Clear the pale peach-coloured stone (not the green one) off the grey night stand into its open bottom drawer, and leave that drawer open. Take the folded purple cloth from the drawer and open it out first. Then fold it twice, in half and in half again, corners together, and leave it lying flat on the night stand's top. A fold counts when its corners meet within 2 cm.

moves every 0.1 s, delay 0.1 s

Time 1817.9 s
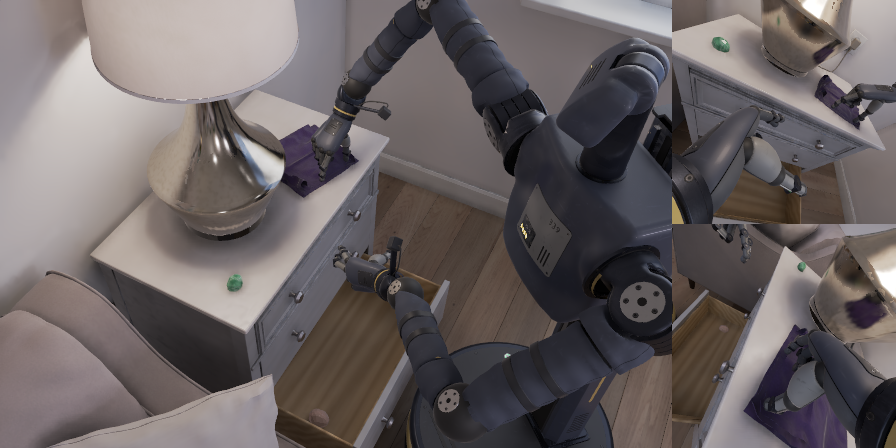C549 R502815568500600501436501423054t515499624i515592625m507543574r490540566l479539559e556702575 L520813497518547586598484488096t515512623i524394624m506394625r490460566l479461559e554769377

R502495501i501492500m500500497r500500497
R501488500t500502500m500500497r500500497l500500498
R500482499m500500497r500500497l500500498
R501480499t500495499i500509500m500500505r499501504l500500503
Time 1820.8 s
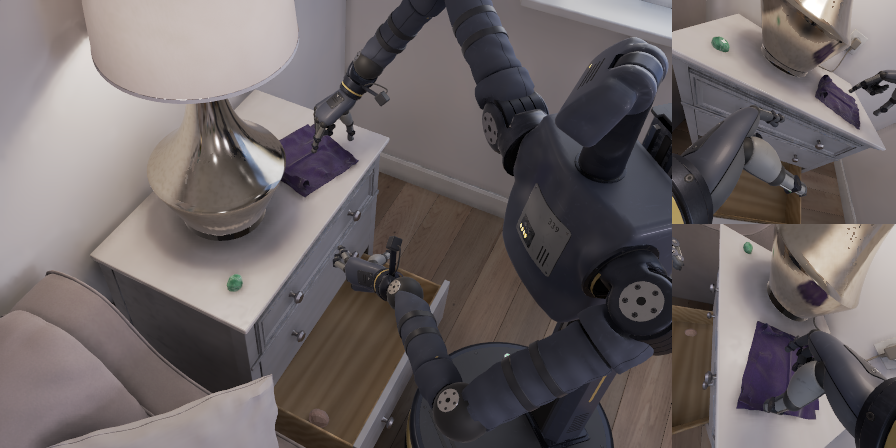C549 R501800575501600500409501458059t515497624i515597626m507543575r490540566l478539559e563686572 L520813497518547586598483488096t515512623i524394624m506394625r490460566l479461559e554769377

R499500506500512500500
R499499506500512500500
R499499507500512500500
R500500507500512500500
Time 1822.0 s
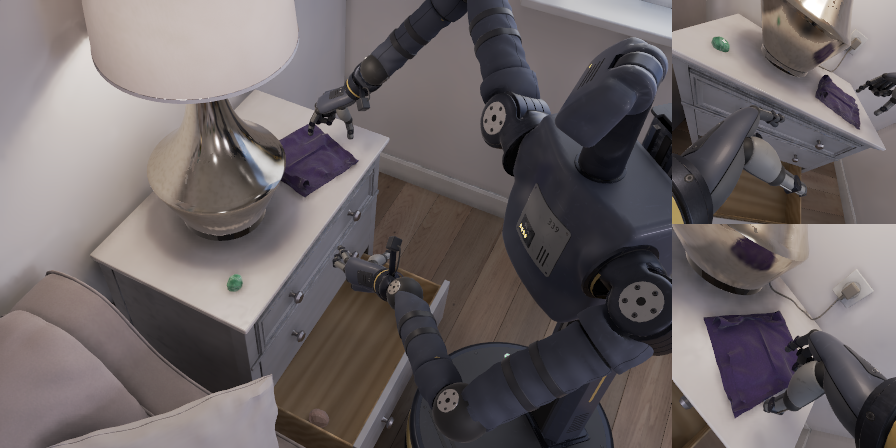C549 R500800584500600500401500515059t515497624i515597626m507543575r490540566l478539559e577693578 L520813497518547586598483488096t515512623i524394624m506394625r490460566l479461559e554769377

R498501506500513500500
R499502506501512500500
R499502507501512500500
R499502507500512500500
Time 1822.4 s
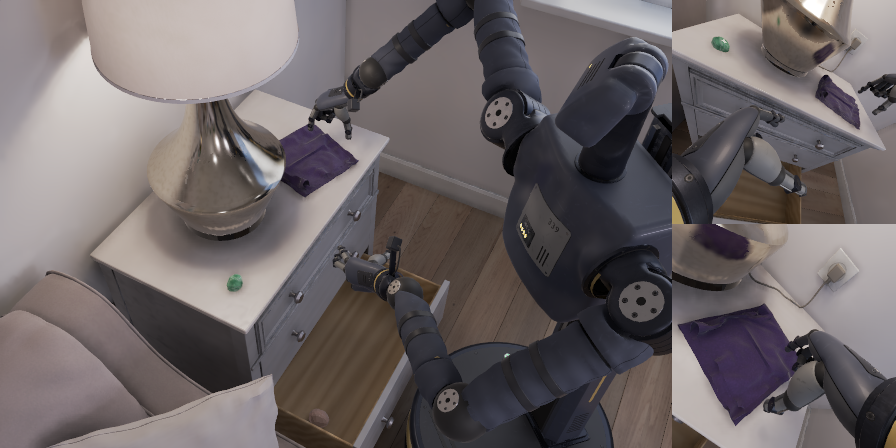C549 R499800586500600500406500534059t515497624i515597626m507543575r490540566l478539559e582698580 L520813497518547586598483488096t515512623i524394624m506394625r490460566l479461559e554769377

R499502507500512500500
R498502506500513500500
R498502506500513500500
R499502506500512500500
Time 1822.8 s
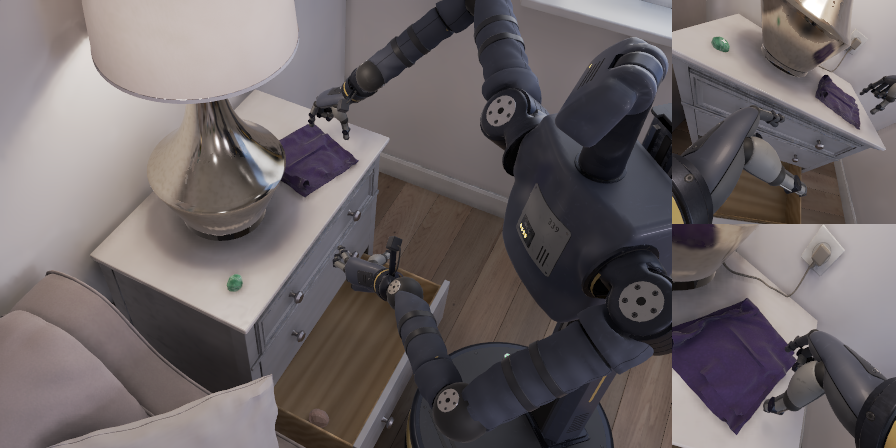C549 R498801589500600500414500551059t515497624i515597626m507543575r490540566l478539559e582702581 L520813497518547586598483488096t515512623i524394624m506394625r490460566l479461559e554769377

R499502506501512500500
R499502506501513500500
R499502506500513500500
R499501506500512500500
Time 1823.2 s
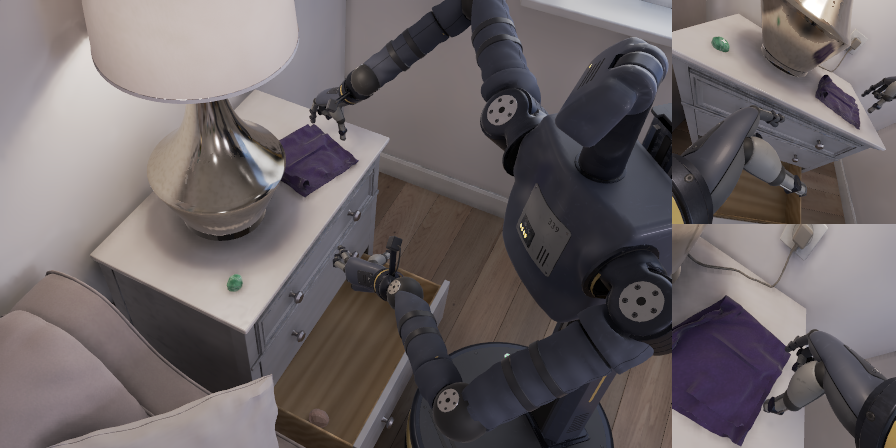C549 R498802592499600500426499567059t515497624i515597626m507543575r490540566l478539559e580705581 L520813497518547586598483488096t515512623i524394624m506394625r490460566l479461559e554769377

R499501506500512500500
R498502506500512500500
R498502505500510500500
R499501503500507500500
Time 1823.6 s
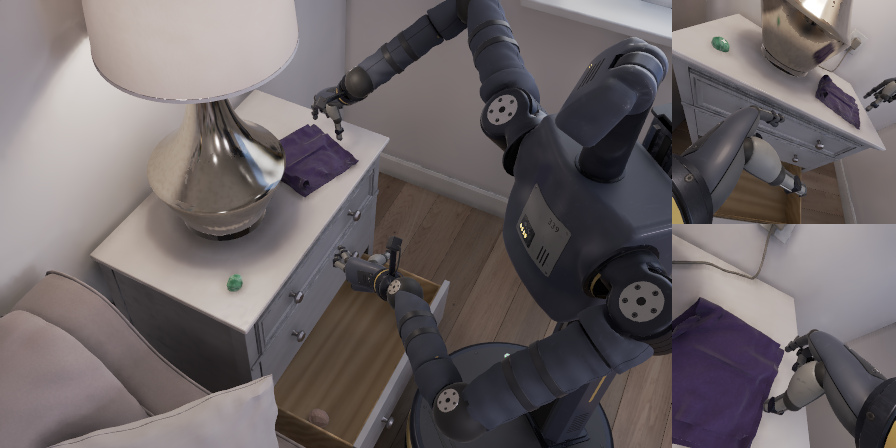C549 R497803595499600500440500580059t515497624i515597626m507543575r490540566l478539559e578707581 L520813497518547586598483488096t515512623i524394624m506394625r490460566l479461559e554769377

R500500501500504500500
hold
hold
R499506502500500499500
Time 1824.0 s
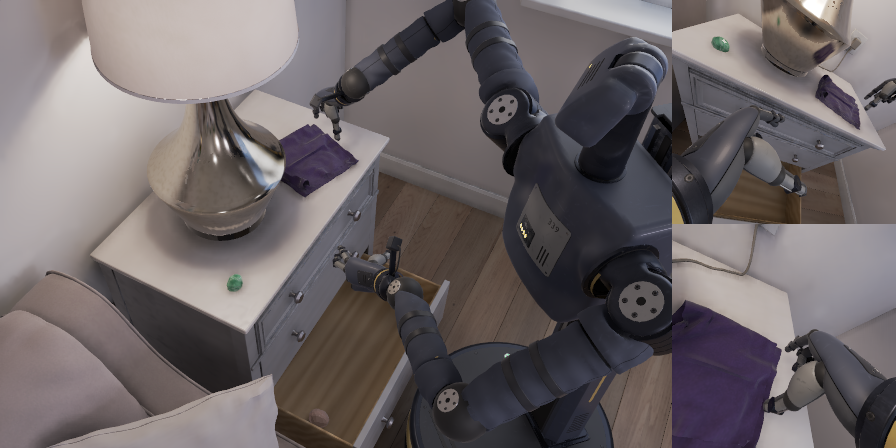C549 R497804596499600500446500584059t515497624i515597626m507543575r490540566l478539559e577708581 L520813497518547586598483488096t515512623i524394624m506394625r490460566l479461559e554769377

R498513503499501498500
R498516502
R499516501
R501514500
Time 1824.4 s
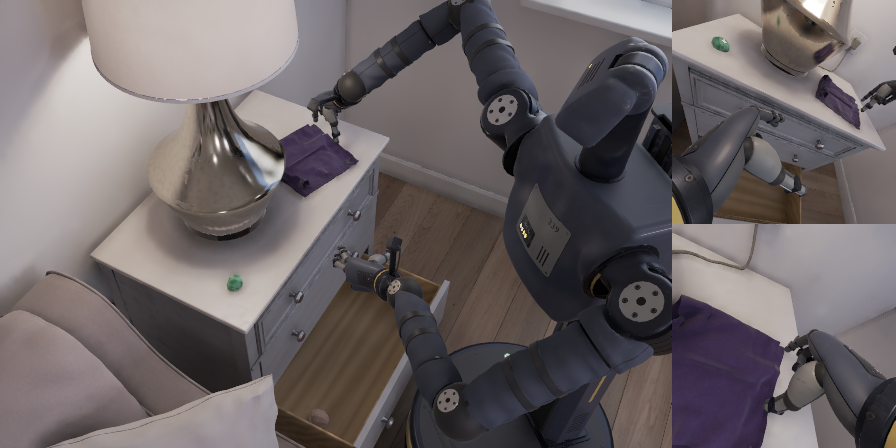C549 R496808597501600499447502585059t515497624i515597626m507543575r490540566l478539559e574710581 L520813497518547586598483488096t515512623i524394624m506394625r490460566l479461559e554769377

R501511499
R500506500
R500502500
hold
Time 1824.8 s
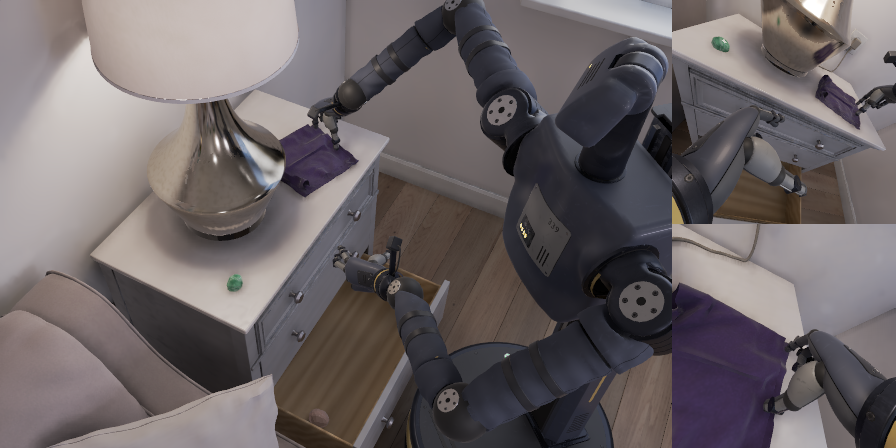C549 R497813597501600499447501584059t515497624i515597626m507543575r490540566l478539559e571712581 L520813497518547586598483488096t515512623i524394624m506394625r490460566l479461559e554769377

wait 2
R500501500
R500503500
R500505500
R500505500
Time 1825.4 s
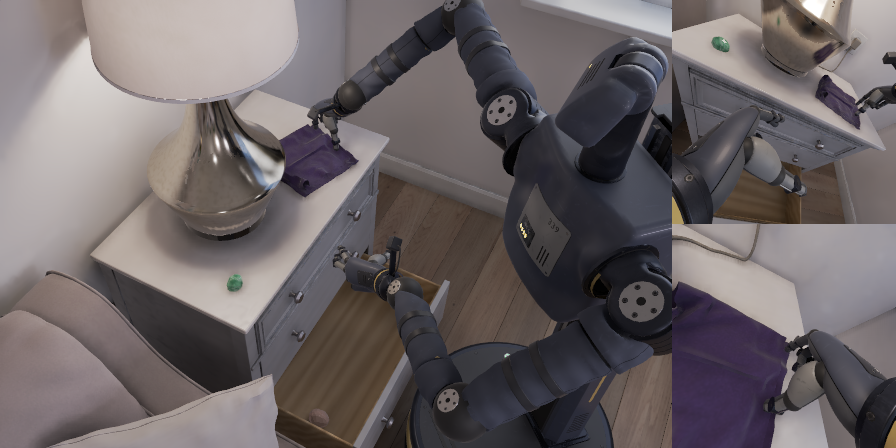C549 R497814597501600499447501585059t515497624i515597626m507543575r490540566l478539559e571713581 L520813497518547586598483488096t515512623i524394624m506394625r490460566l479461559e554769377

R501505500
R501506499
hold
R500506500
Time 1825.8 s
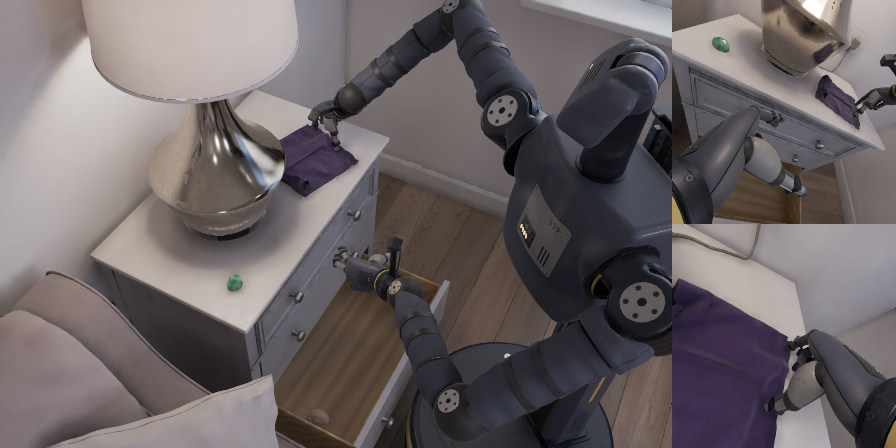C549 R497815597500600500447501585059t515497624i515598626m507543575r490540566l478539559e570713581 L520813497518547586598484488096t515512623i524394624m506394625r490460566l479461559e554769377

Ri500499499
hold
Ri500499500
R501506499
hold
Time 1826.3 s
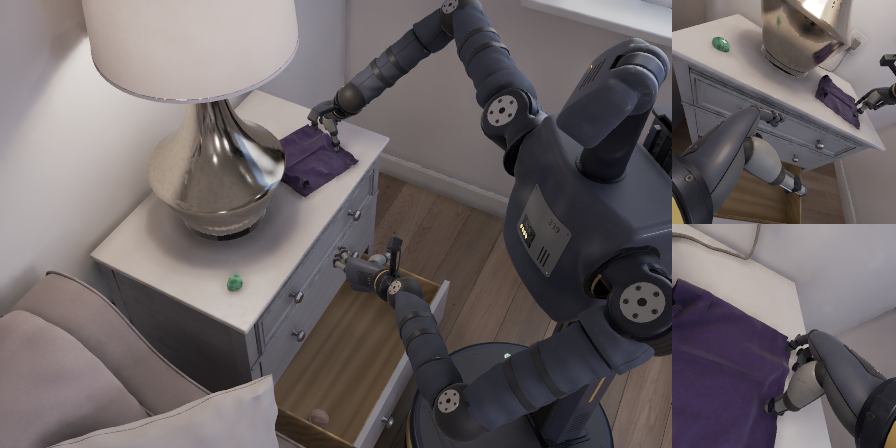C549 R496815597501600499447501585060t514496624i515598625m507543575r490540566l478539559e570714581 L520813497518547586598484488096t515512623i524394624m506394625r490460566l479461559e554769377

Rt501501501
Ri500498501
hold
R501507500
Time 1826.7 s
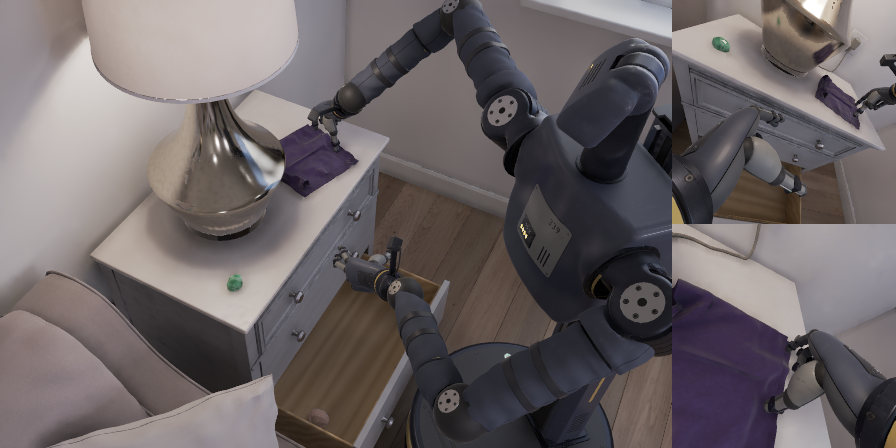C549 R496815597501600499447501585059t515497625i515597625m507543575r490540566l478539559e570714581 L520813497518547586598484488096t515512623i524394624m506394625r490460566l479461559e554769377

R501507500499501499500t501500500
Rt500505501i500494501m500500499r500500499
Rt500510501i500489501m500500497r500500497l501500497
Rt501513501i500486501
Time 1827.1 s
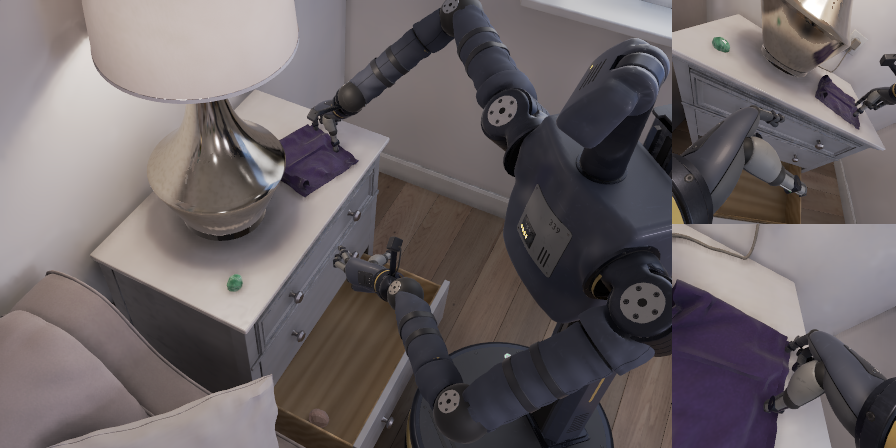C549 R496815597501600499447501585058t514497625i515597626m507544574r490540566l478539559e570714581 L520813497518547586598484488096t515512623i524394624m506394625r490460566l479461559e554769377

Rm500500497r500500497
R501507499t501507501i501491501m500500497r500500497l501501497
Rt501503500i501495500m500500497
Rt501501500i501498500m500500497r500500497l500500498
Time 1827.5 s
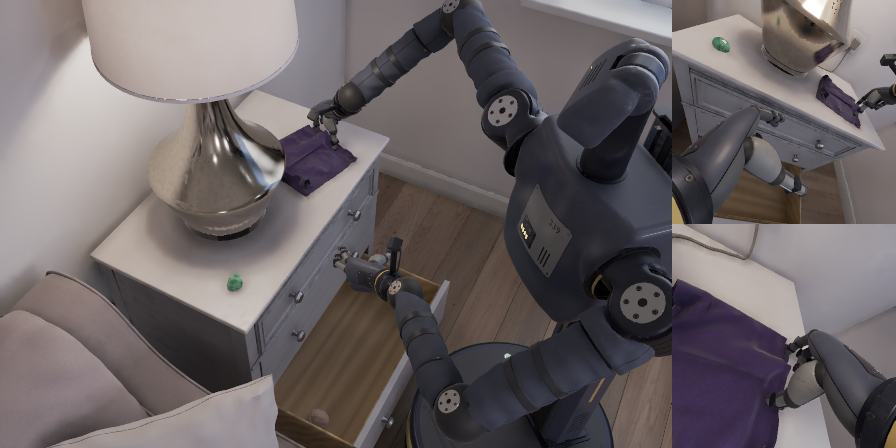C549 R497815597501600499447501585048t514504626i515590626m507544570r490540562l479540555e570714581 L520813497518547586598484488096t515512623i524394624m506394625r490460566l479461559e554769377

R501508498499499499500t501500500i500499500r500500499l500500499
Rt500496500i500503501m500500502r500500502l501500502
R502508497498499499500t500491499i500508500m500500506r500500502l501499503
R502508497t501490499i501509499r500501504l500499505
Rt500491499i501509499r500501503
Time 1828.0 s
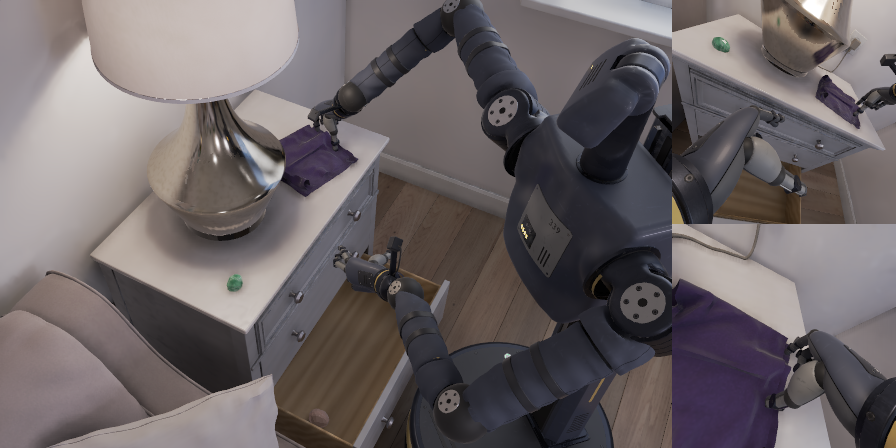C549 R497815597501600499447501585054t514500625i514593626m507543571r490540562l479539556e570713581 L521813497518547586598484488096t515512623i524394624m506394625r490460566l479461559e554769377

Rt501494499i502506499r500500502l500500502
Ri502504499m500500501r500500502
Rt500499500i501502500
Rt500506501i501495501m500500499r499500500
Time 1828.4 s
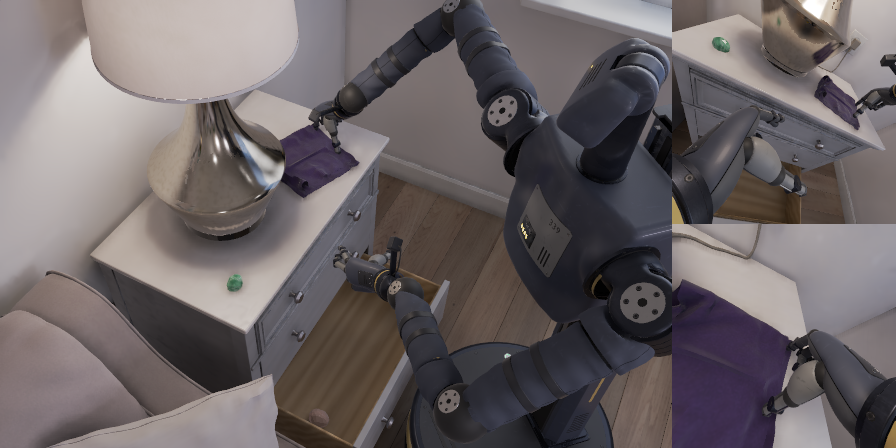C549 R497815596501600499446501584066t515492624i515601625m507544574r490540565l479539559e570713581 L520813497518547586598484488096t515512623i524394624m506394625r490460566l479461559e554769377

Rt500511502i501491502m500500497r500500497l500500498
Rt500513503i501489503l501500497
R501506499t500509502i500491502m500500497r500500497
Rt500505501i500493502m500500497r500500497l501501497
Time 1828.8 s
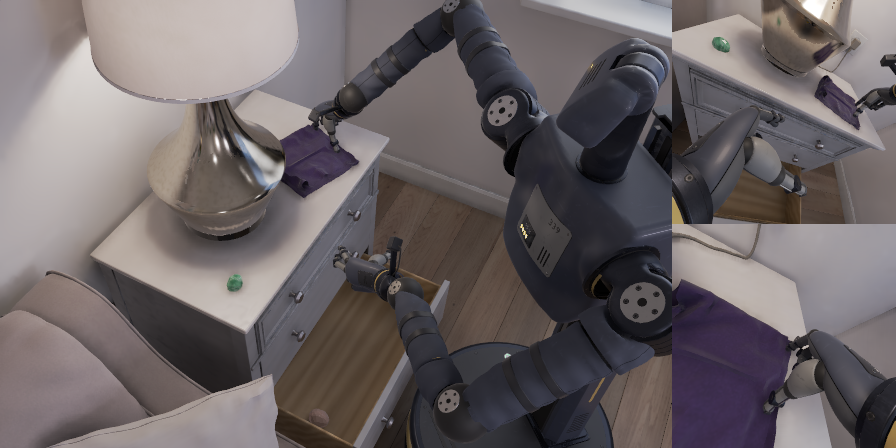C549 R497815597501600499446501584060t515496625i515599626m507544572r490540563l479539557e570713581 L520813497518547586598484488096t515512623i524394624m506394625r490460566l479461559e554769377

Rt501506501i501492502m500500497r500500497
Rt501506501m500500497r500500497l500500498
Rt501504501i501494501l500500498
R501508498t501499500i501499500m500500501r500500501l500500501
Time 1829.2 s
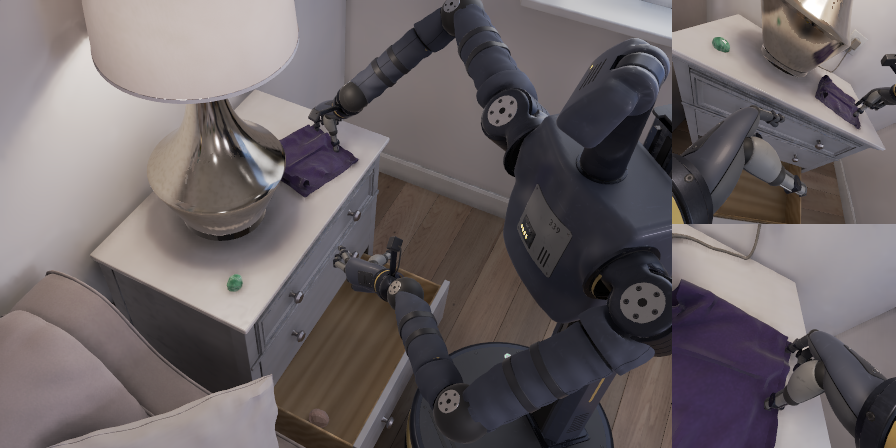C549 R497815596501600499446501584055t515500626i514596626m507544568r490540560l479540554e570713581 L520813497518547586598484488096t515512623i524394624m506394625r490460566l479461559e554769377

R502508497498501498500t500493499i500505499m500500505r500499503l500499502
R502508496t500490498i500509498m500500506r500500506l500500505
R502508497t500491498i500508498m500500505r500501504l500500504
R502507499499500499500t500493498i501506498r500501503
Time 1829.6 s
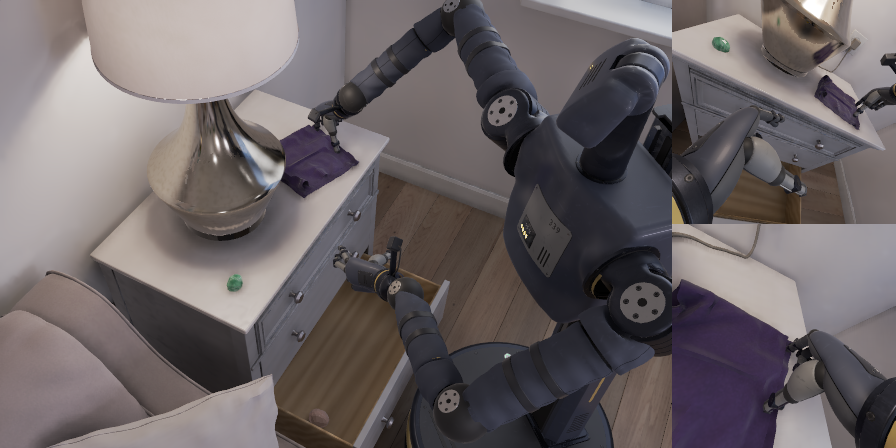C549 R497815596501600498447502585063t515494625i514600625m507543572r490540563l479539556e570713581 L520813497518547586598484488096t515512623i524394624m506394625r490460566l479461559e554769377

Rt501495499i502504499l500500502
hold
hold
hold
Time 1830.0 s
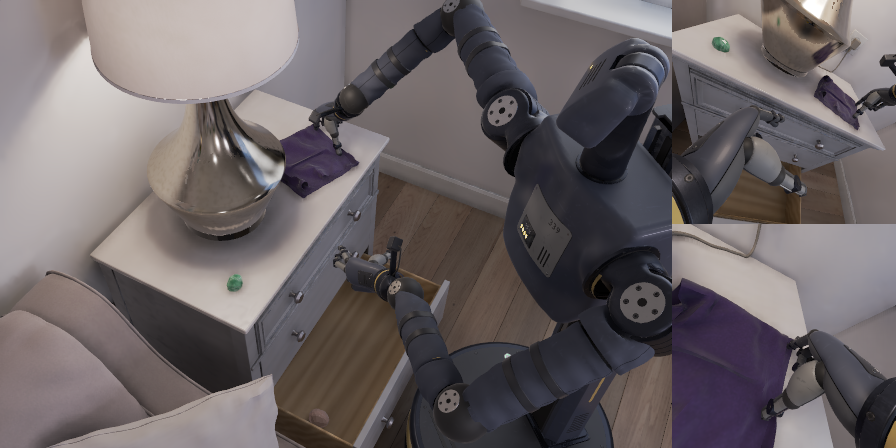C549 R498815595501600499447502585072t515488623i515605624m507543574r490541566l479539560e570713581 L520813497518547586598484488096t515512623i524394624m506394625r490460566l479461559e554769377

Rt500501500
Ri502499501
Rt500502501
Rt499502501i501498501
hold
Rt499502500i501497501
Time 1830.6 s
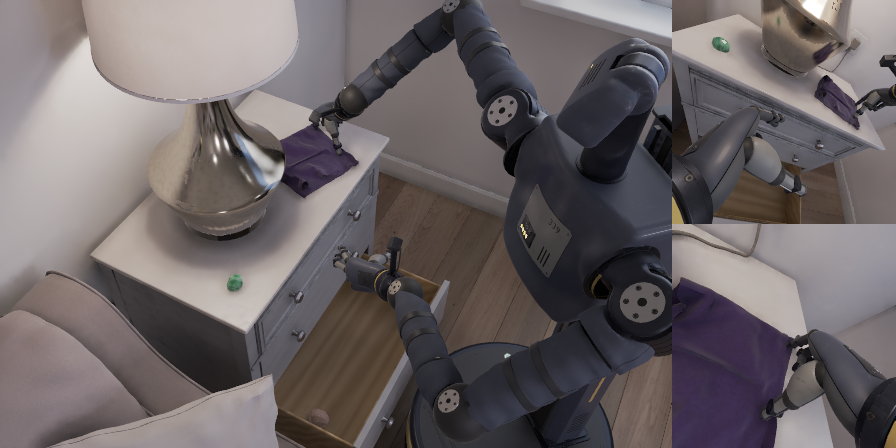C549 R498815595501600499447502585072t516488623i515606623m507543574r490541566l478539560e570713581 L520813497518547586598484488096t515512623i524394624m506394625r490460566l479461559e554769377

R500501500
R500494500t500510503i500489504m500500498r500500499l500500498
R500487500t500517503i499482504m500500497r500500497l501500497
R501482499t500512502i499488502m500500497
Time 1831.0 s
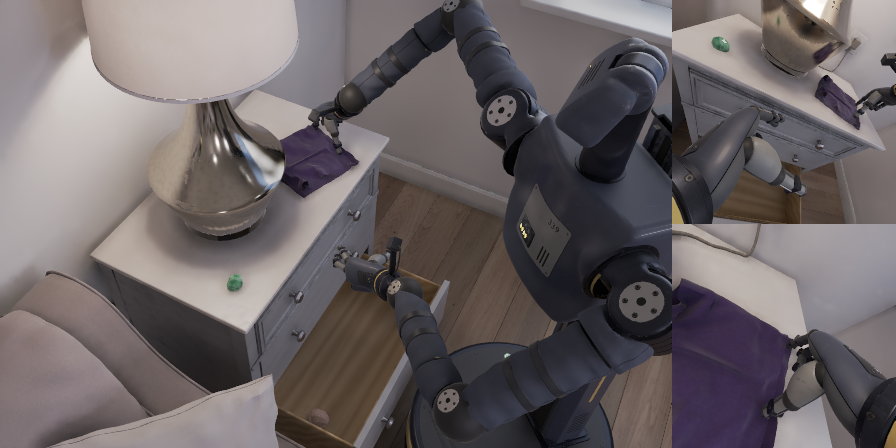C549 R497814596502600498447503585067t515491624i516602625m507544574r490541566l478539560e571713581 L520813497518547586598483488096t515512623i524394624m506394625r490460566l479461559e554769377

R501481499t500493498i500508498m500500502r500500502l500500501
R500481500r499500502l500500502
R499483500
R500485500i500503499r500500501
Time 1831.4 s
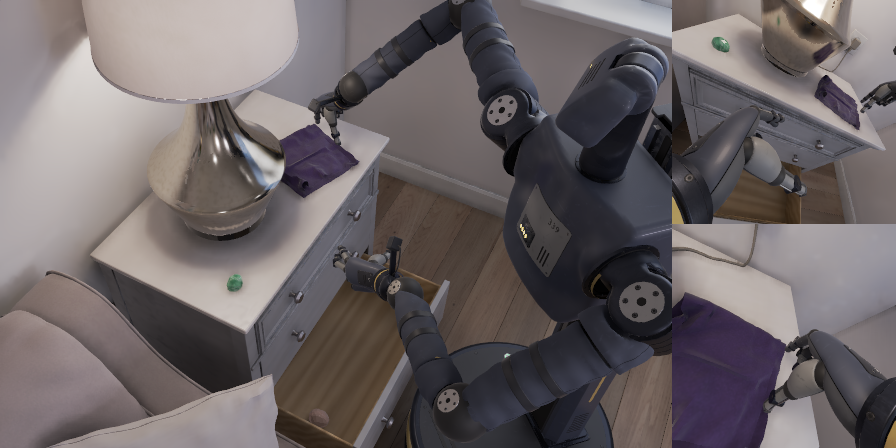C549 R498806595502600498447503585063t515494625i515601625m507543574r490540565l479539559e575709581 L520813497518547586598483488096t515512623i524394624m506394625r490460566l479461559e554769377

R501489499
hold
R500499500
hold
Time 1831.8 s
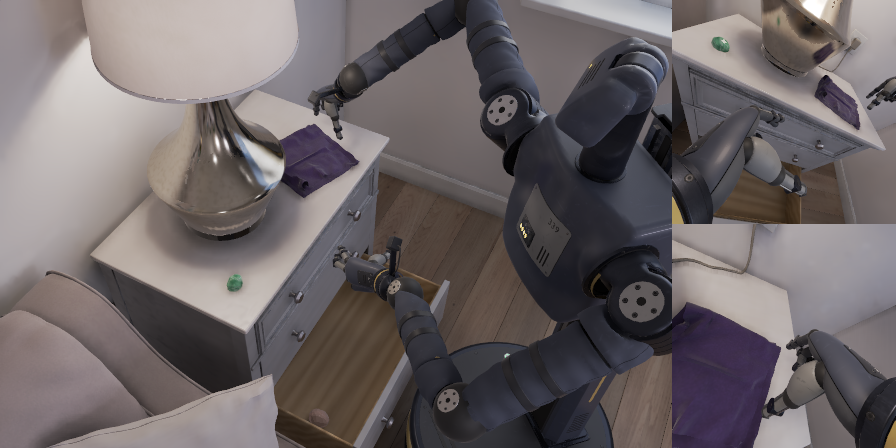C549 R498801595502600497447503585069t515490624i515604624m507544574r490540566l479539559e577707581 L520813497518547586598483488096t515512623i524394624m506394625r490460566l479461559e554769377

hold
hold
hold
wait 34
R500499498500496500500t500508501i500491501
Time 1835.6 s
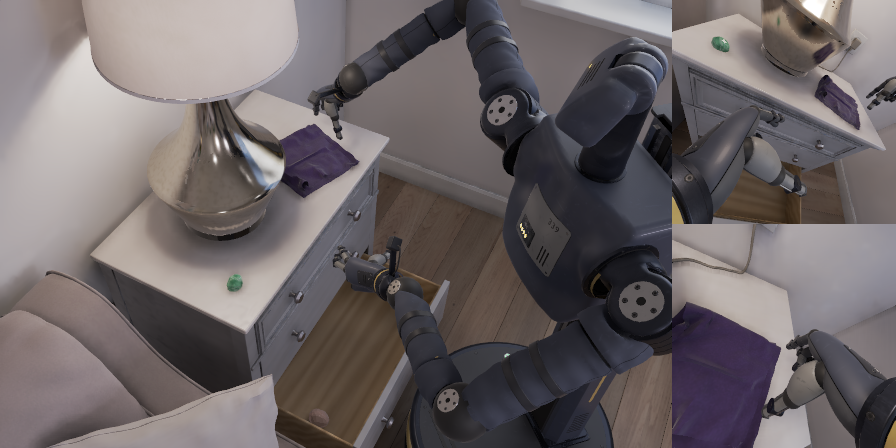C549 R498802595502600497447503585069t515490624i515604624m507544574r490540566l479539559e577707581 L520813497518547586598483488096t515512623i524394624m506394625r490460566l479461559e554769377

R501499496500491500500t500515501i500484501
R502499495500488501500
R501499494500487501500t500509500i500495500
R501499493500487500500i500498500
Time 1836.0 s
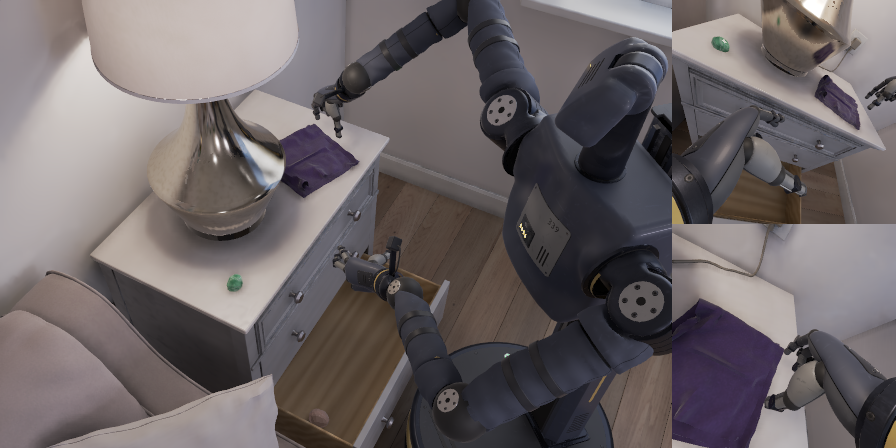C549 R498801594502600498438503578049t515503625i515589625m507544574r490540566l479539559e578705581 L520813497518547586598483488096t515512623i524394624m506394625r490460566l479461559e554769377

R501499493500487501500t500504500i500494500m500500499r500500499
R501499494500487501500t500499500i500499500m499500500r499500500
R501499494500487500500t500499500
R501499494500487500500t500499500i500502500
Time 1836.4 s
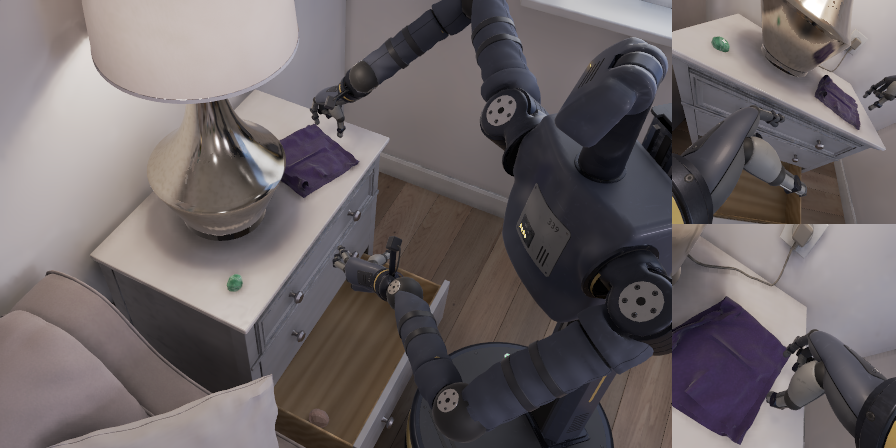C549 R498801591502600498423502564042t515507625i515585625m506544574r490540566l479539559e580703581 L520813497518547586598483488096t515512623i524394624m506394625r490460566l479461559e554769377

R501498494500487501500
R502498494500487501500r501500500
R502499494501487501500
R501499493500487501500
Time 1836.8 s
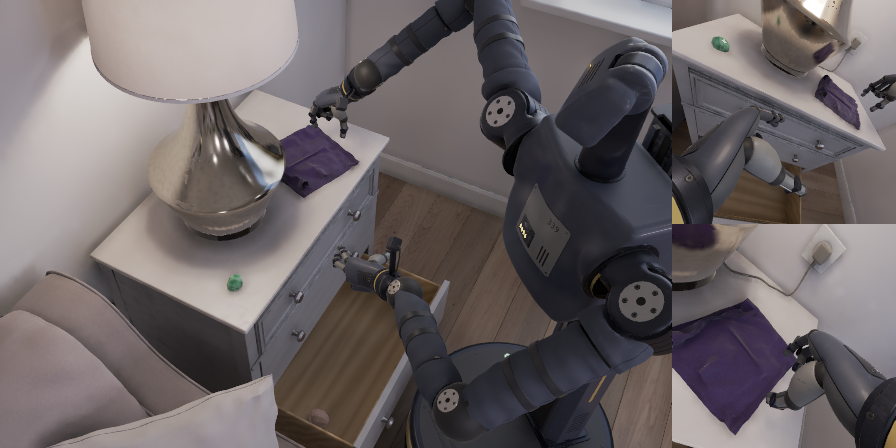C549 R499801589501600499412502547044t515506625i515587625m506544574r490540566l479539559e582700580 L520813497518547586598483488096t515512623i524394624m506394625r490460566l479461559e554769377

R501499493500487500500
R501499494500488500500
R501499494500488501500
R501499494500487501500
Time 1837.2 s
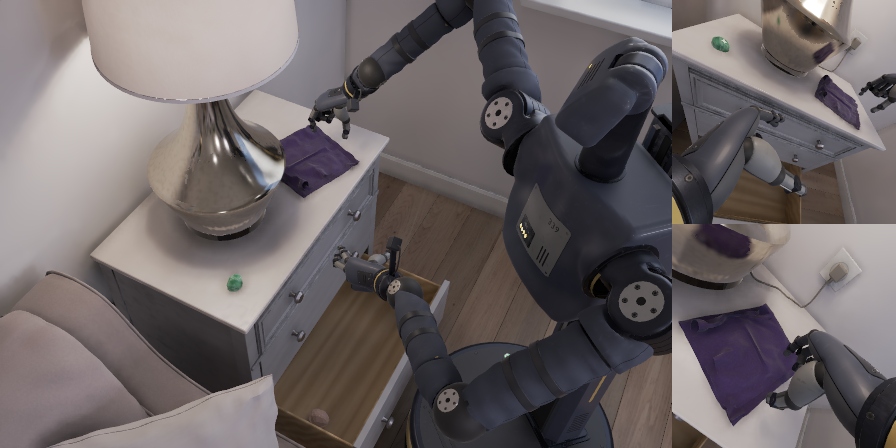C549 R499800586501600500404501529044t515506625i515587625m506544574r491540566l479539559e581697580 L520813497518547586598483488096t515512623i524394624m506394625r490460566l479461559e554769377

R501499493500487501500
R501500493500487500500
R500501492500487500500
R500502491500487500500
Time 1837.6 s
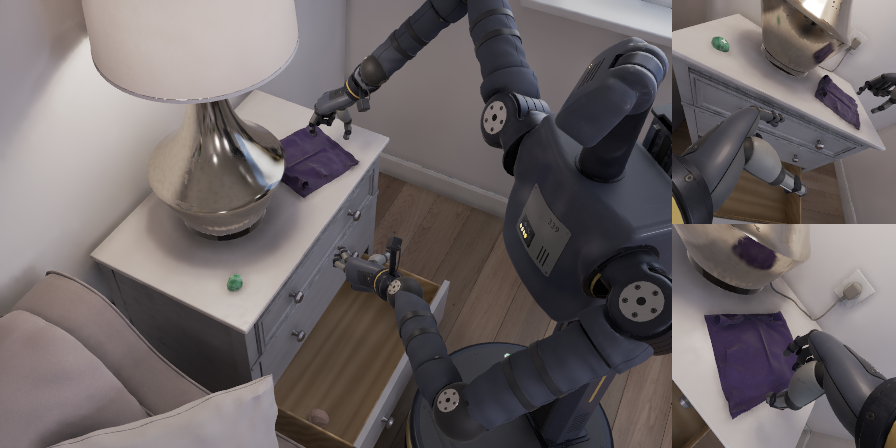C549 R499800583500600500400500509044t515506625i515587625m506544574r491540566l479539559e575692577 L520813497518547586598483488096t515512623i524394624m506394625r490460566l479461559e554769377

R500502491500487500500e477489490
R501502491500487500500e479492491
R501502491500487500500e484496493
R500501491499487500500e488498495
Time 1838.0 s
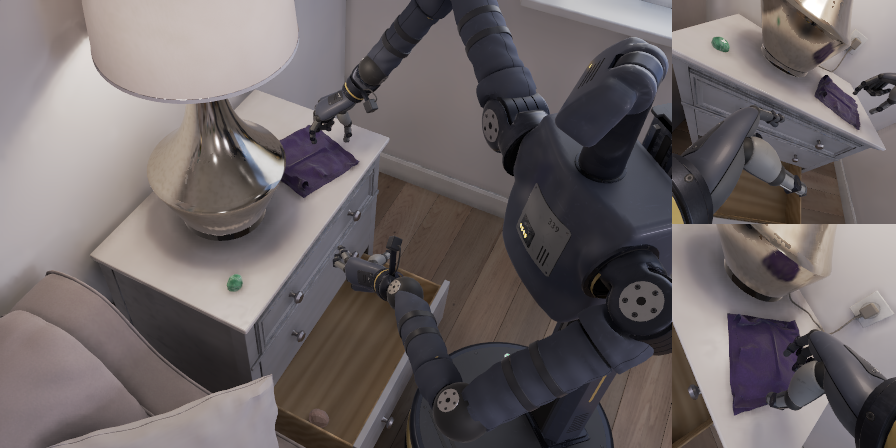C549 R499801579500600500401500489044t515506625i515587625m506544574r491540566l479539559e565687573 L520813497518547586598483488096t515512623i524394624m506394625r490460566l479461559e554769377

R500501491499487500500
R501502492500487500500
R501502492500487500500
R501502491500487500500
